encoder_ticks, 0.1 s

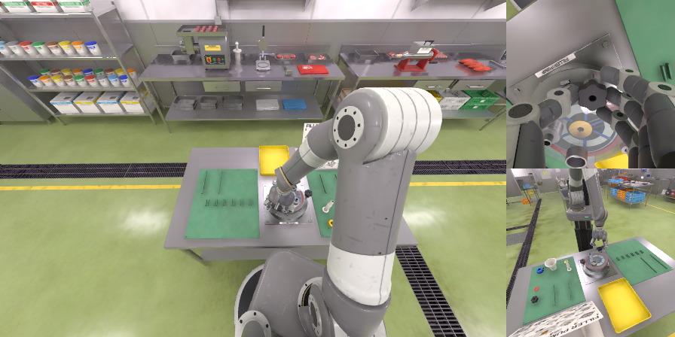R joints -25 30 9 131 -19 23 -44, 386 219 117, 0 0 -100, 9 100 0, 31, tips 0 -26 175, 30 20 177, 0 29 179, -30 20 177. Torso joints 906. Base. Camera 8 186 911, 55 25 -80, 41 -91 0
1759,2391,2152,3539,1828,2308,1543,31,0,-26,175,30,20,177,0,29,179,-30,20,177,906,0,0,2048

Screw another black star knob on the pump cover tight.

1703,2390,2094,3538,1916,2301,1730,17,0,-17,173,30,20,177,0,20,176,-30,20,177,906,0,0,2048
